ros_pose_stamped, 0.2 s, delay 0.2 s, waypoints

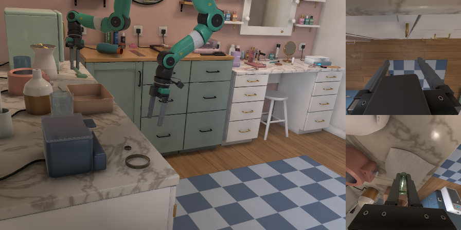R 224 -298 984, 13 40 -91, -98 -6 -17, 15. L 34 200 875, 15 0 -99, 0 -100 0, 80. Base. Camera 602 1260 1349, -49 -80 -35, -86 50 7
right_pose: {position: {x: 0.2236, y: -0.2981, z: 0.9844}, orientation: {x: -0.721, y: 0.658, z: 0.088, w: 0.196}}
right_gripper: {position: 0.0152}
left_pose: {position: {x: 0.0342, y: 0.1996, z: 0.8747}, orientation: {x: -0.997, y: 0.001, z: -0.075, w: 0.000}}
left_gripper: {position: 0.0800}
base: {forward: 0.0000, left: 0.0000, turn_left: 0.000}

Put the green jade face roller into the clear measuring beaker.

right_pose: {position: {x: 0.2396, y: -0.2740, z: 1.0066}, orientation: {x: -0.775, y: 0.591, z: 0.037, w: 0.221}}
right_gripper: {position: 0.0078}
left_pose: {position: {x: 0.0344, y: 0.1995, z: 0.8748}, orientation: {x: -0.997, y: 0.001, z: -0.075, w: -0.001}}
base: {forward: -0.0011, left: -0.0006, turn_left: 0.000}
